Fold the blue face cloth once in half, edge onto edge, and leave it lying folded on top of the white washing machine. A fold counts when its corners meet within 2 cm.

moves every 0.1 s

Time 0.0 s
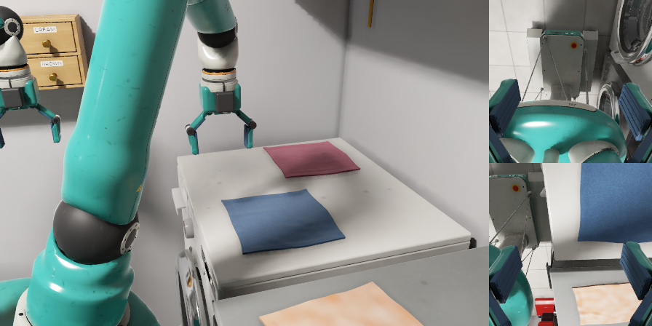C524 R489579441500600500596500528096e478496374 L389578449500600500596500528096e356505387

R500499500500500500488 L500499500
R508503502
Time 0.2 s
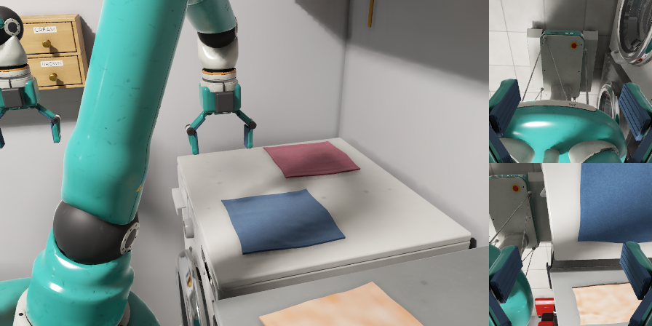C524 R489579441500600500596500528093e478496374 L389578449500600500596500528096e356505387

R520508505500500500472
R530513509
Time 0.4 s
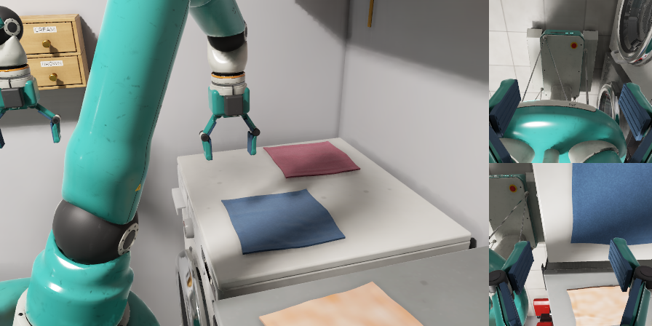C524 R495581442500600500596500528070e478496376 L389578449500600500596500528096e356505387

R537517512500501500474
R540518512
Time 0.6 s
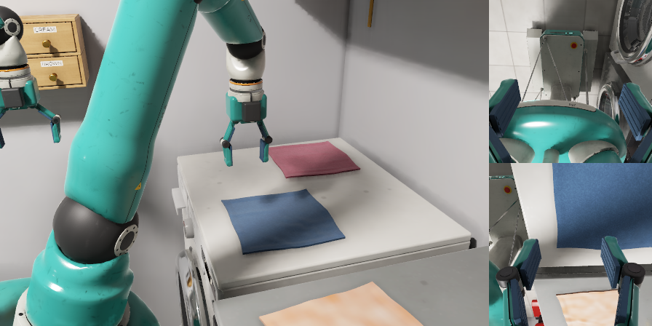C524 R501585445500600500596500527062e481498382 L389578449500600500596500528096e356505387

R541518512500501499471
R541518512
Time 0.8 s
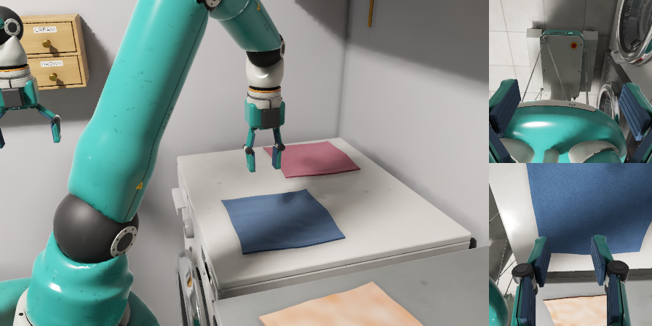C524 R512590448500600499596500526036e484500388 L389578449500600500596500528096e356505387

R541518512501501499479
R537517512
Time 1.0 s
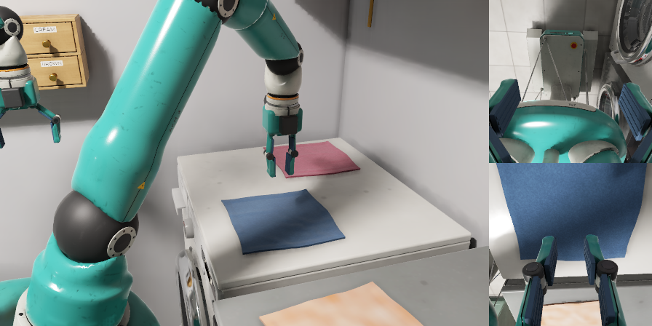C524 R521594451500600500597500526023e488504393 L389578449500600500596500528096e356505387

R532515510
R522509506
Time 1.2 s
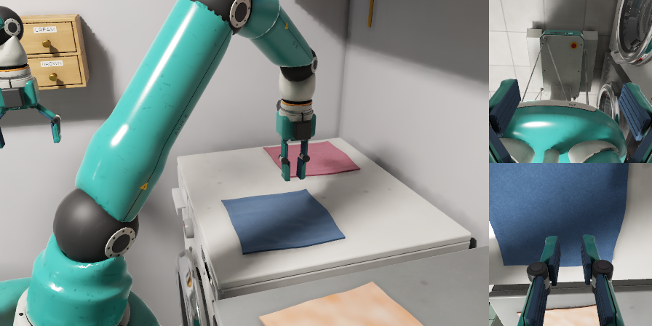C524 R528598453500600500597500526022e492508397 L389578449500600500596500528096e356505387

R509503502
R501499500
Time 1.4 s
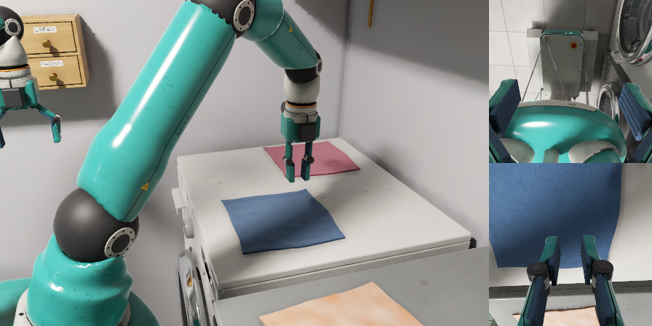C524 R529598453500600500597500526022e493509399 L389578449500600500596500528096e356505387

R499498500500500500500
hold
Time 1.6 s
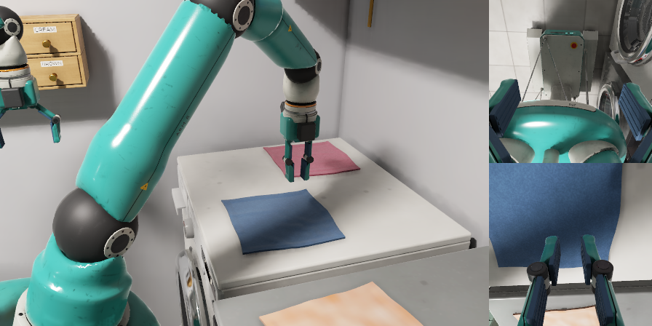C524 R528598453500600500597500526022e493509399 L389578449500600500596500528096e356505387

hold
R509504502
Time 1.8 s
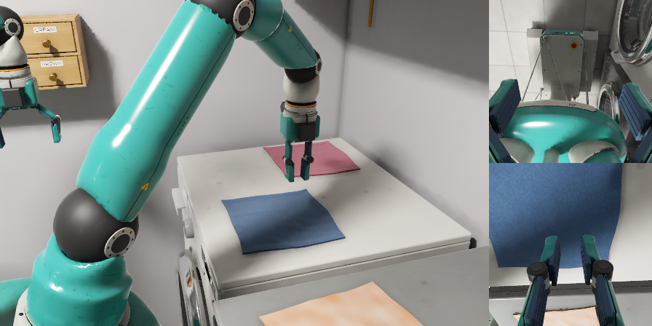C524 R529598453500600500597500526022e493509399 L389578449500600500596500528096e356505387

R523513505
R534523508
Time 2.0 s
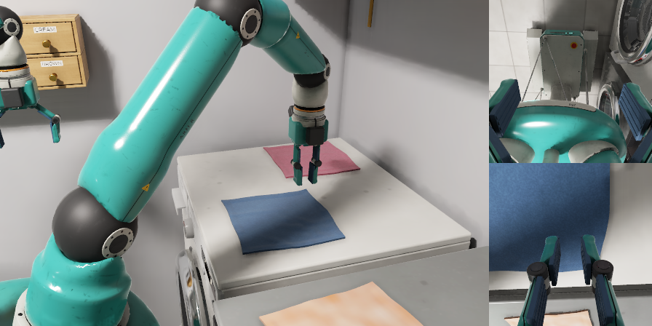C524 R535602455500600500597500526022e496512401 L389578449500600500596500528096e356505387

R537530510
R530532508
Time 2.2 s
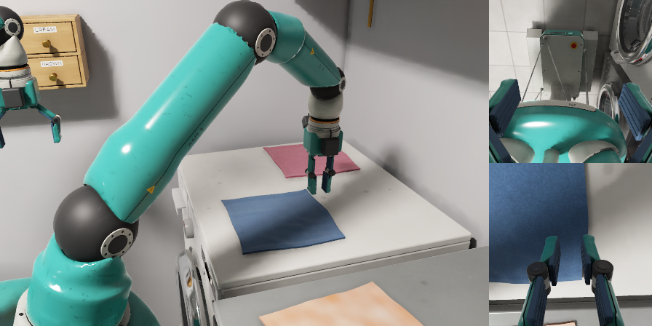C524 R541607457499600500597501526022e501519406 L389578449500600500596500528096e356505387

R520530505
R510524502
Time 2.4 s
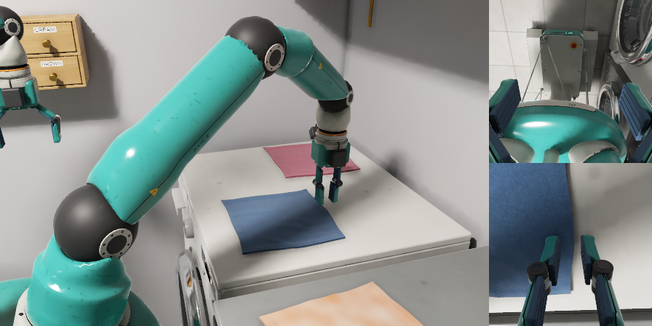C524 R547616458499600500597501526022e504525409 L389578449500600500596500528096e356505387

R503517500
R500511500
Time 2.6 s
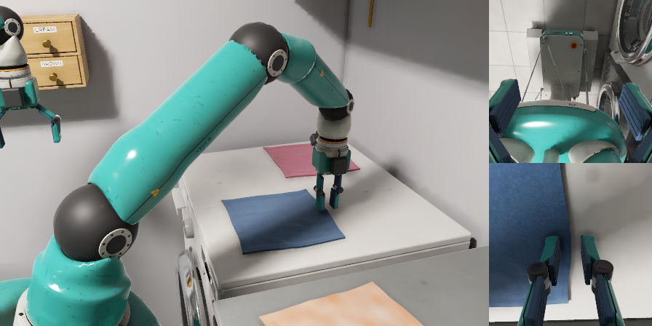C524 R547620458500600500597500526022e506527410 L389578449500600500596500528096e356505387

R500508500
R500505499
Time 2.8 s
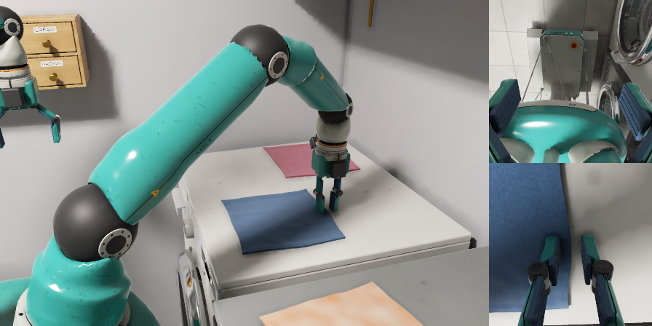C524 R547621458500600500597500526022e506528411 L389578449500600500596500528096e356505387

R500502499
hold
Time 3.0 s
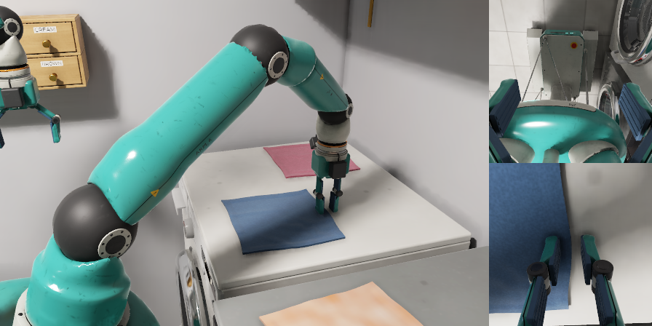C524 R547621458500600500597500526022e506528411 L389578449500600500596500528096e356505387

hold
R500502499
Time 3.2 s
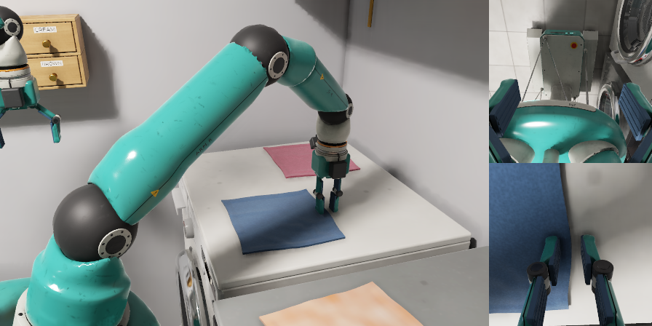C524 R547621458500600500597500526022e506528411 L389578449500600500596500528096e356505387

R500503499500500500478
hold
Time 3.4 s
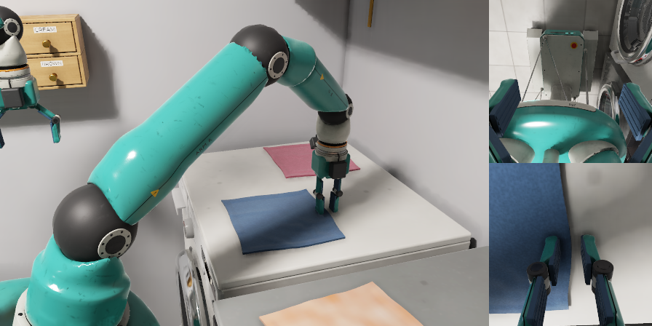C524 R547621458500600500597500526022e506528411 L389578449500600500596500528096e356505387

hold
hold
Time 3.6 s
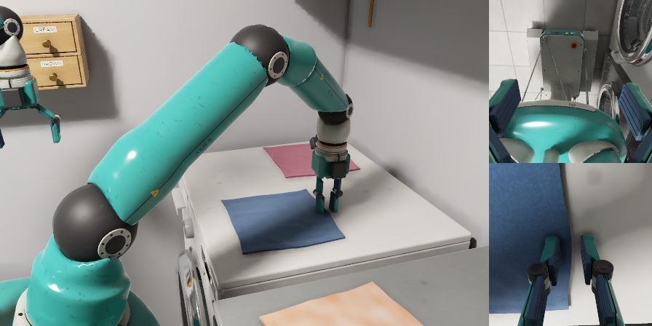C524 R547621458500600500597500526022e506528411 L389578449500600500596500528096e356505387

hold
hold
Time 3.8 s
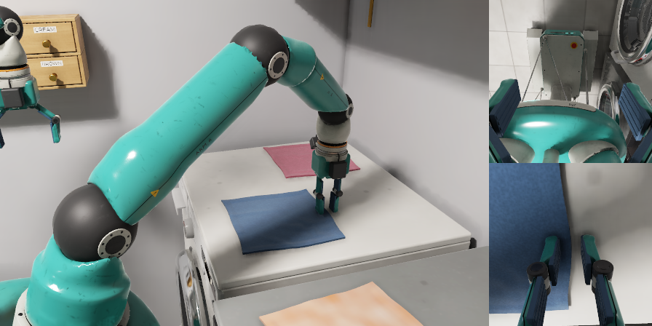C524 R547621458500600500597500526022e506528411 L389578449500600500596500528096e356505387

hold
hold
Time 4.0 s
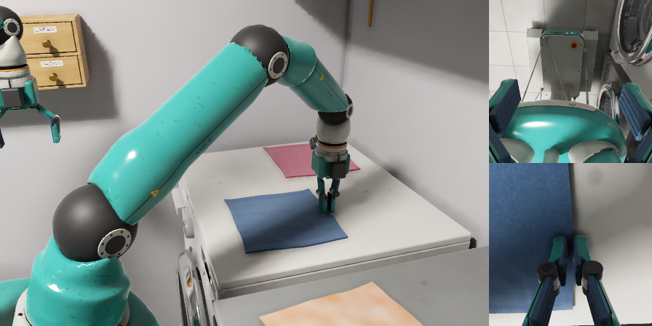C524 R547621458500600500597500526004e506528411 L389578449500600500596500528096e356505387

hold
hold
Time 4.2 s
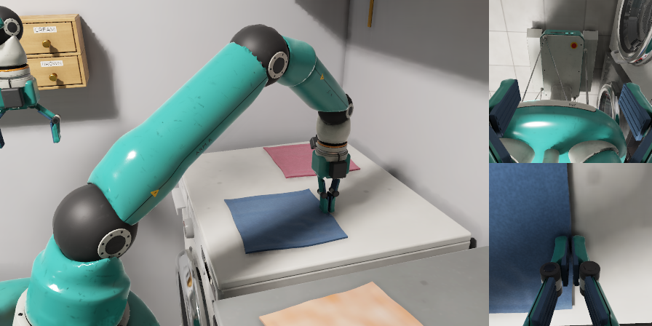C524 R547621458500600500597500526002e506528411 L389578449500600500596500528096e356505387

R499502499
R497498499500500497500
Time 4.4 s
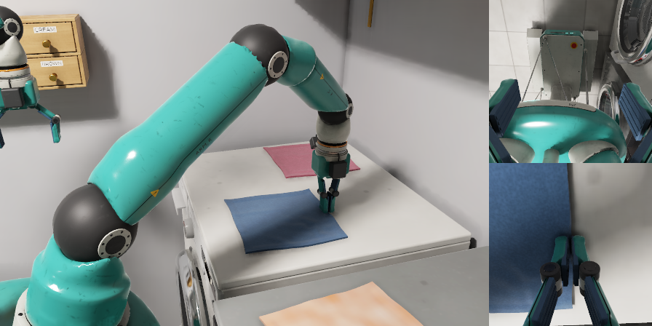C524 R547621458501600501597499526002e506528410 L389578449500600500596500528096e356505387

R493492498501500494500
R485484496502500490500
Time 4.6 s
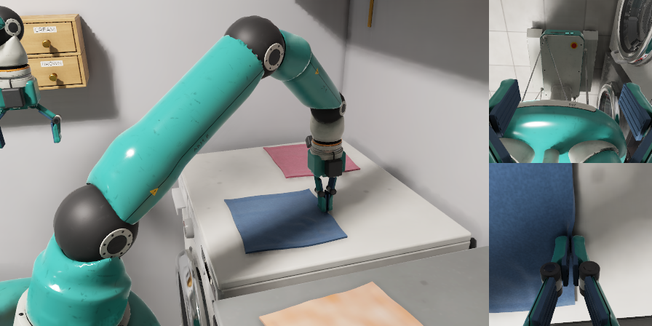C524 R545619458507600502596493525002e504524409 L389578449500600500596500528096e356505387

R479476494503500487500
R473475492504500486500
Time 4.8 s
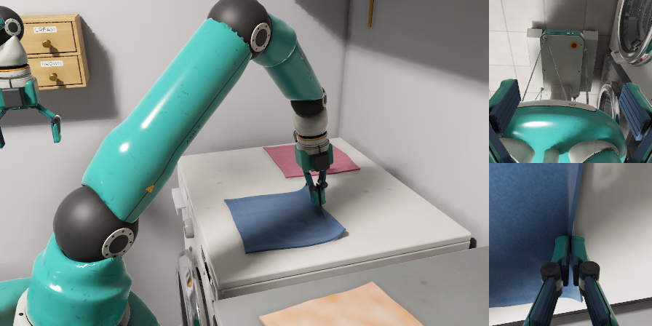C524 R540614456518598504595482525002e499517405 L389578449500600500596500528096e356505387

R467478491504501486500
R463484491503500488500
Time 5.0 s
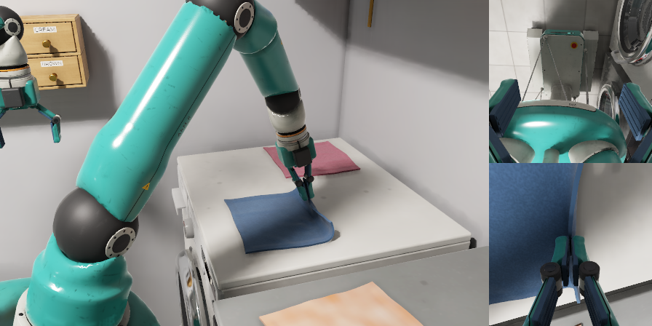C524 R532609454528596508593471524002e493510400 L389578449500600500596500528096e356505387

R460488490502500492500
R459493489500501498500
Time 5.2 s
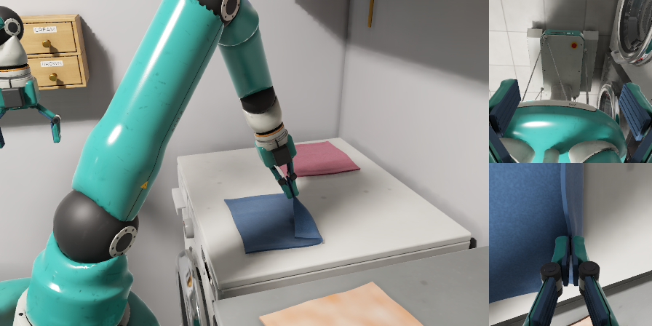C524 R523607452533594509591466524002e488505396 L389578449500600500596500528096e356505387

R460497489499501503500
R464499490498500506500
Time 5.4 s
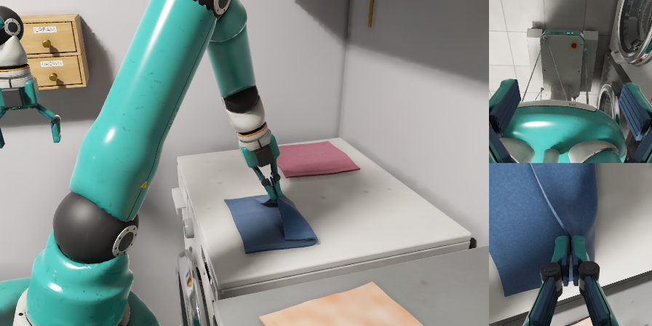C524 R514607450530595508592469524002e485503394 L389578449500600500596500528096e356505387

R470499492498500507500
R483499495
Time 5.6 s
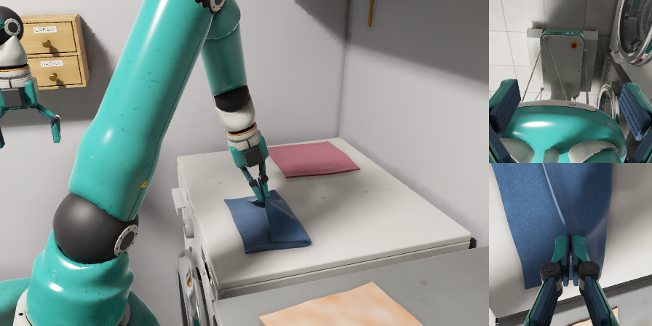C524 R508607448526596507593473525002e484502392 L389578449500600500596500528096e356505387

hold
hold
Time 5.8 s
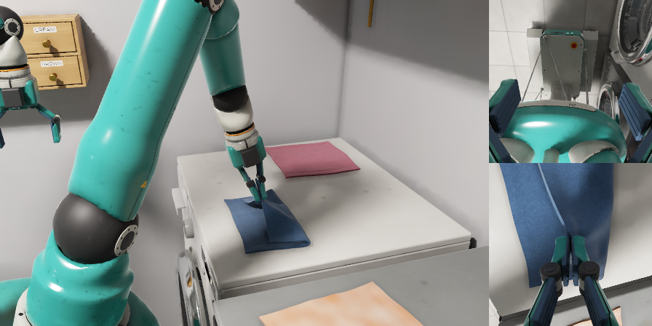C524 R507607448525596507593474525002e484502392 L389578449500600500596500528096e356505387

hold
hold
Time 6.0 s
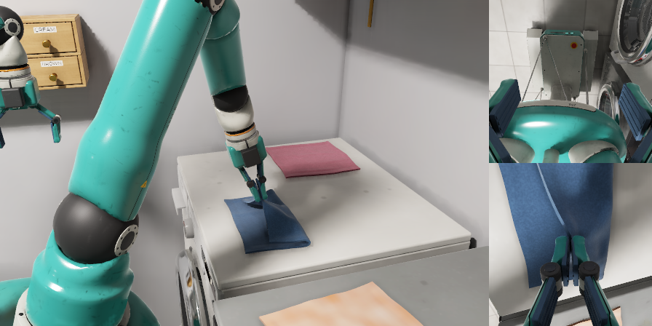C524 R508607448525597507593474525002e484502392 L389578449500600500596500528096e356505387

hold
R500498499
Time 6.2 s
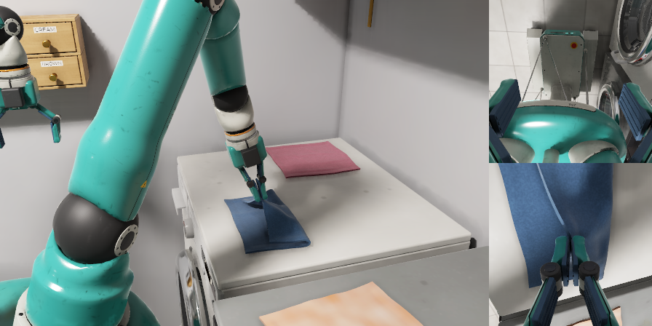C524 R508607448525597507593474525002e484502392 L389578449500600500596500528096e356505387

hold
hold
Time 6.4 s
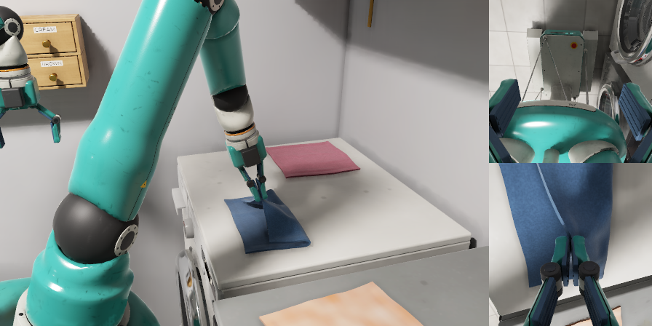C524 R508607448525597507593474525002e484502392 L389578449500600500596500528096e356505387

hold
hold
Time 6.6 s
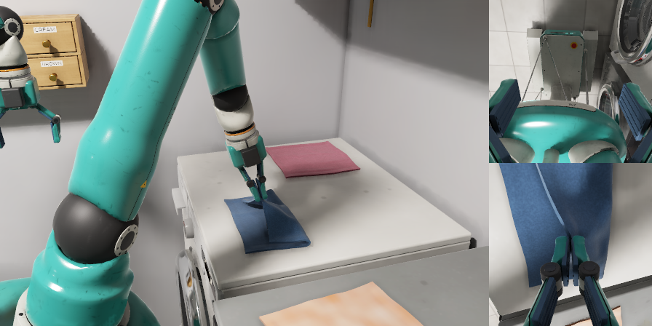C524 R508607448525597507593474525002e484502392 L389578449500600500596500528096e356505387

hold
hold
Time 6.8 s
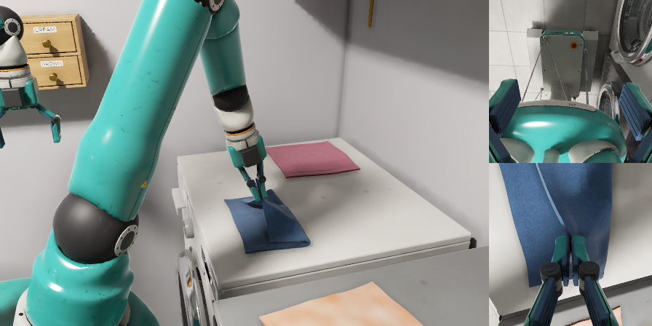C524 R508607448525597507593474525002e484502392 L389578449500600500596500528096e356505387

hold
hold
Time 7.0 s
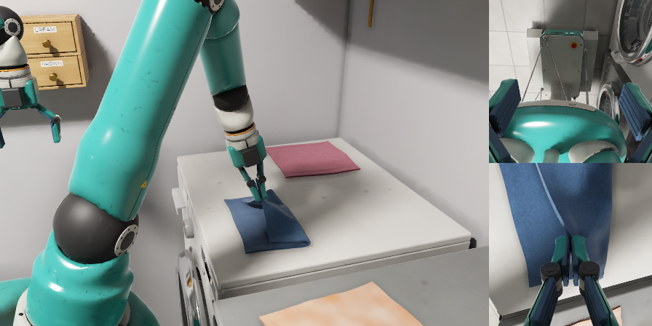C524 R508607448525597507593474524002e484502392 L389578449500600500596500528096e356505387

hold
hold
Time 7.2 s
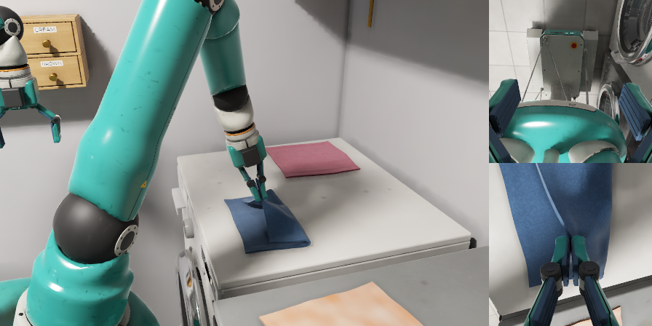C524 R508607448525597507593474524002e484502392 L389578449500600500596500528096e356505387

hold
R490499497499500502500
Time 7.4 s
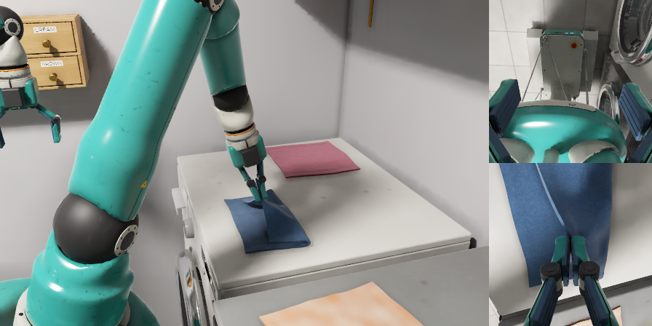C524 R508607448525597507593474524002e484502392 L389578449500600500596500528096e356505387

R479500495499500505500
R474503494499500507500
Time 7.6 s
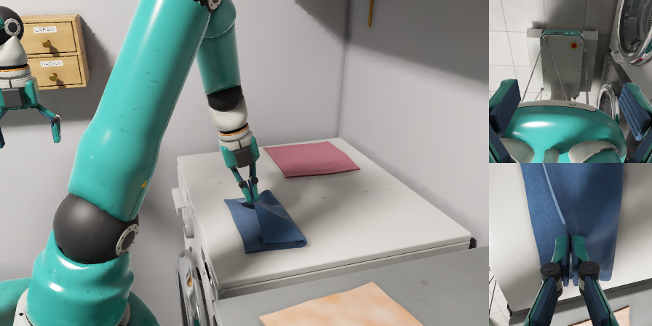C524 R502607446521598506594478525002e483501391 L389578449500600500596500528096e356505387

R474508493498500509500
R480518495498500509500
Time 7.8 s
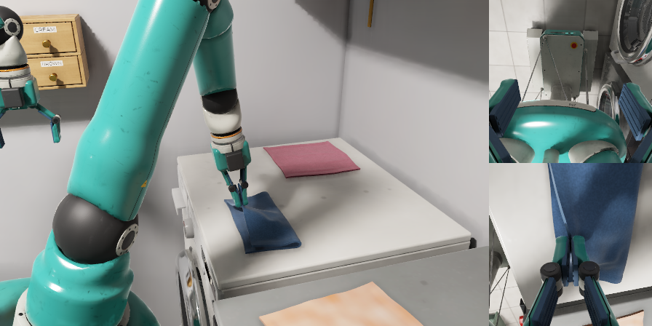C524 R496610445514599504596485525002e483501391 L389578449500600500596500528096e356505387

R487524497498500508500
R492522498499500505500
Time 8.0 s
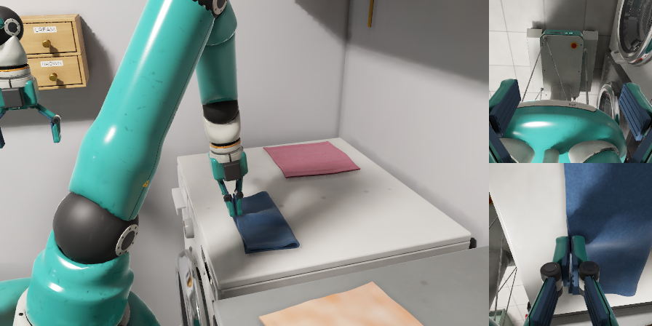C524 R494616445509600502596491525002e484503395 L389578449500600500596500528096e356505387

R496515499
R498507499
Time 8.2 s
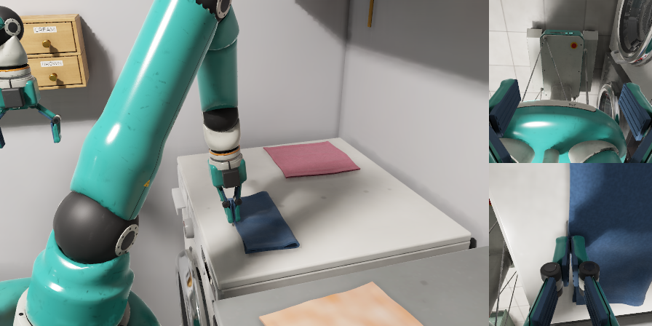C524 R493619444508600502596491525002e485504398 L389578449500600500596500528096e356505387

hold
hold
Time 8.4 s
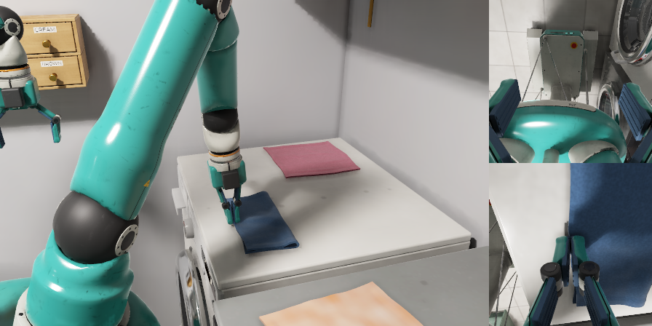C524 R493619444509600503596491525002e485505398 L389578449500600500596500528096e356505387

hold
R500499499500500500520
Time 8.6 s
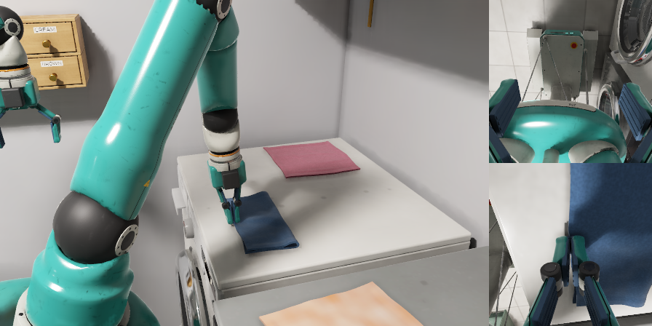C524 R493619444509600503596491525002e485505398 L389578449500600500596500528096e356505387

hold
hold
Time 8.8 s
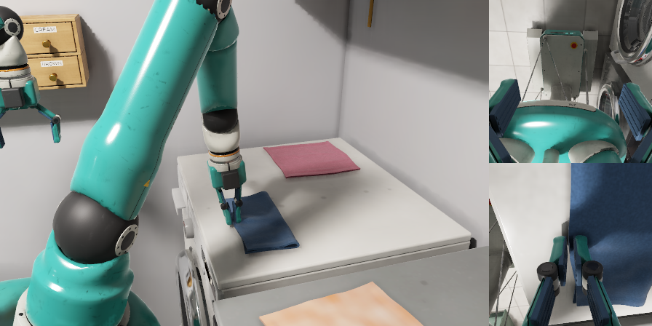C524 R493619444509600503596491525007e485505398 L389578449500600500596500528096e356505387

hold
hold
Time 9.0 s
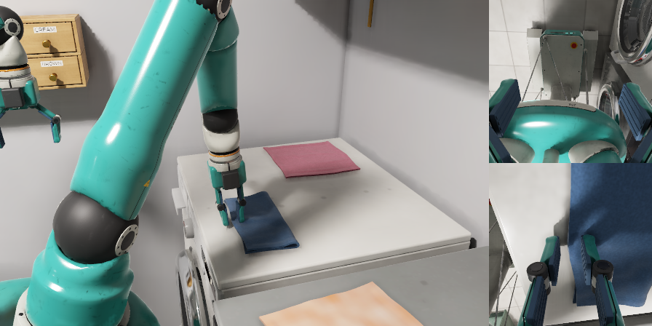C524 R493619444509600503596491525022e485505398 L389578449500600500596500528096e356505387

hold
R500494500500500500507
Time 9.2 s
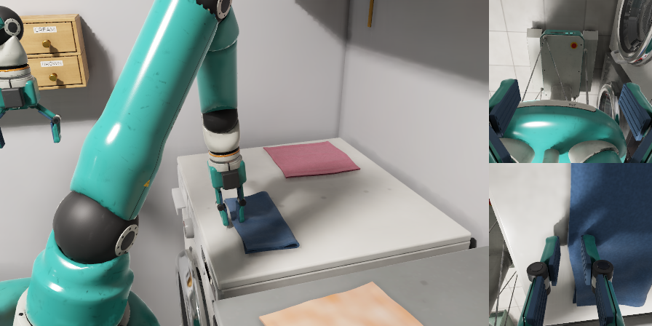C524 R493619444509600502596491525023e485505398 L389578449500600500596500528096e356505387

R500486499
R502474494500500500517
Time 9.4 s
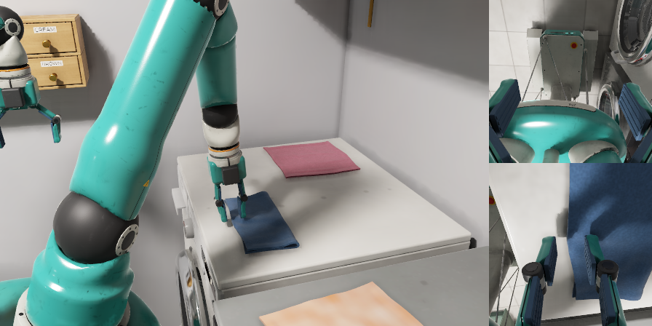C524 R493615444509600502596491525030e485503396 L389578449500600500596500528096e356505387

R504462487
R505457479500500500523
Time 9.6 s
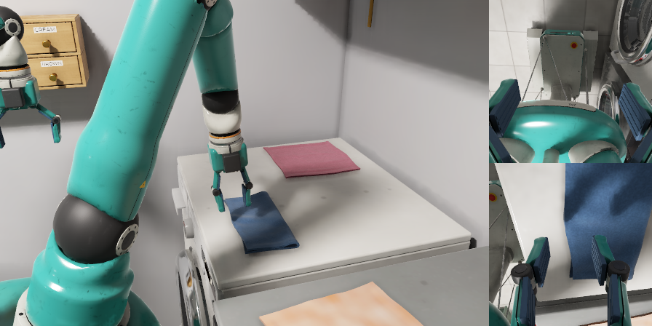C524 R494606441509600503596491525046e482500389 L389578449500600500596500528096e356505387

R506459472
R508463467499500500518
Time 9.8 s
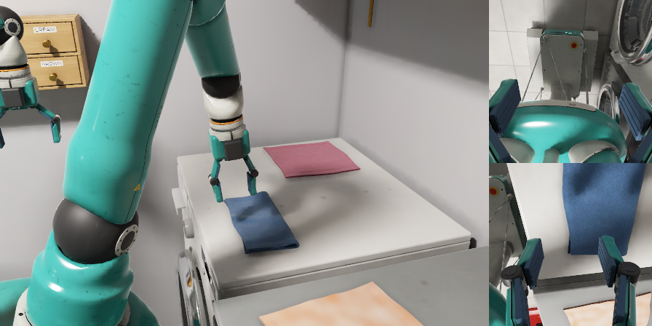C524 R496597434509600503596491525059e479497378 L389578449500600500596500528096e356505387

R510466463
R510471463499500501513
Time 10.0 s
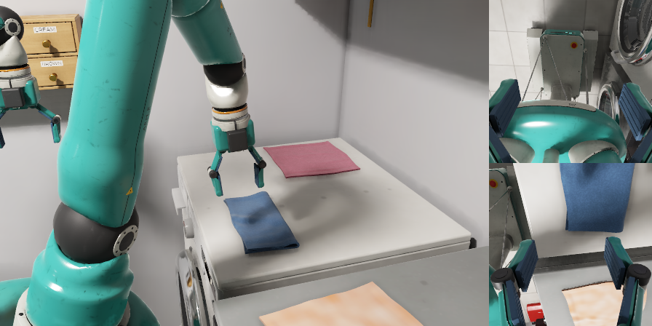C524 R498590426509600503596491525070e475495368 L389578449500600500596500528096e356505387

R508477466
R506485476
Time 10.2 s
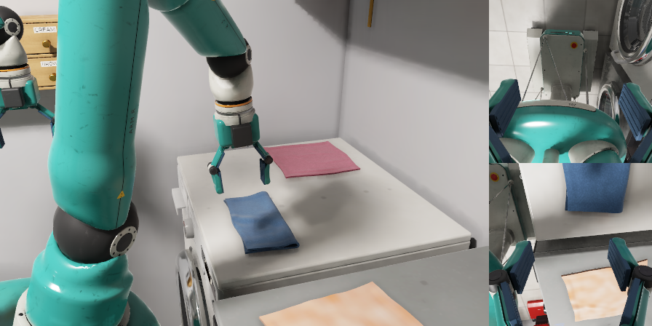C524 R500586419508600503596492525075e470494361 L389578449500600500596500528096e356505387

hold
R501499498
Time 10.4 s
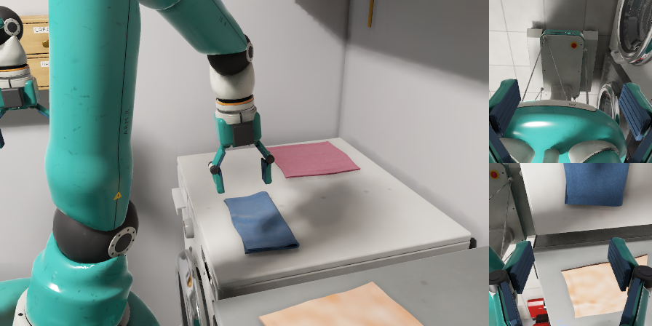C524 R500585418508600503596492525075e468494359 L389578449500600500596500528096e356505387

hold
R501499500500500499500
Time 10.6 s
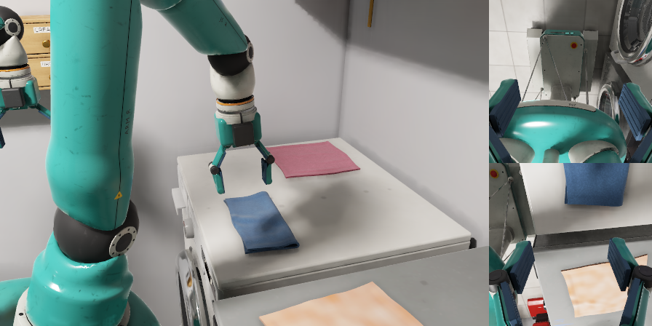C524 R500585418508600502596492525075e468494359 L389578449500600500596500528096e356505387

hold
hold
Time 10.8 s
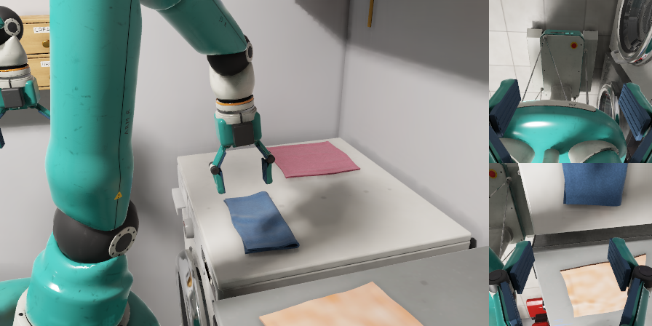C524 R500585418509600502596491525075e468494359 L389578449500600500596500528096e356505387

hold
hold
